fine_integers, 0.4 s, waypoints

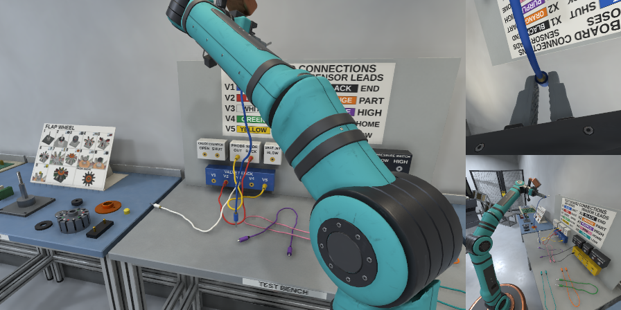R 637 210 596, 73 -61 -31, 64 77 0, 13. Base. Camera -167 163 563, 93 14 -33, 14 -99 -1
63678,20987,59621,6459,17987,-4755,1337,0,0,0

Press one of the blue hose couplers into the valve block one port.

63663,20970,59636,6459,17993,-4756,0,3,3,0
